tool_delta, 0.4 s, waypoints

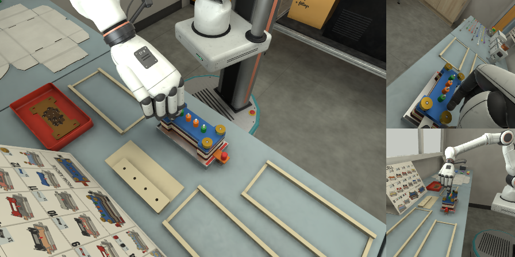R -65 460 384, 0 100 0, 77 0 -64, 17, tips 21 40 176, 21 94 178, 9 62 105, -14 57 94, -30 55 84. Base. Camera 561, 2 82 58, 100 -2 0

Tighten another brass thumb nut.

R501500500500500500491t500508500i500499500m500500500r500500500l500500500 B500500500
